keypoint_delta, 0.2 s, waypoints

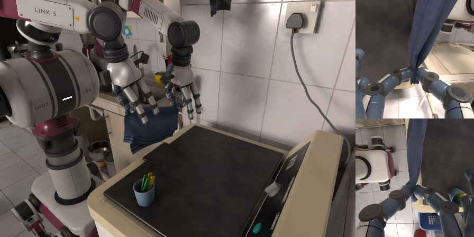R -143 259 584, 6 98 17, 80 5 -60, 0, tips 0 -13 146, 23 77 145, 0 4 148, -23 78 145. L -14 308 711, -12 99 12, -79 -17 59, 0, tips 0 10 144, 23 -77 145, 0 -8 146, -23 -78 145. Camera 459, -1 46 89, 100 3 0

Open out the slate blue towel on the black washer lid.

R500500500t500519491i500500500m500473484r500499500 L500500500502500499502500499t500470480i500498500m500542467r500500500
